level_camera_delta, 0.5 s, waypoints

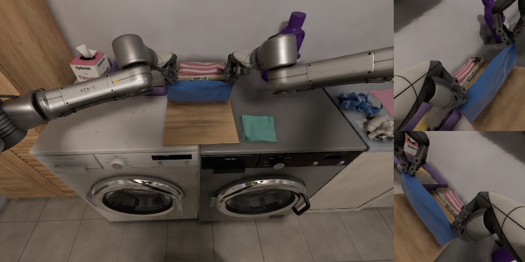R 128 405 600, -11 97 22, -42 -24 88, 0, tips 19 51 131, 26 59 135, 6 56 134, -11 54 132. L -90 405 599, 10 97 23, -38 25 -89, 0, tips 18 -47 135, 27 -53 135, 7 -51 136, -11 -52 132. Base. Head 0 49. Camera 553, 0 76 66, 100 0 0

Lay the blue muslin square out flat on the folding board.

R504592397514500506500t500509496i498490496m500498499 L500594397514500494500t502480491i495512495m499507497r500499500 B500500500
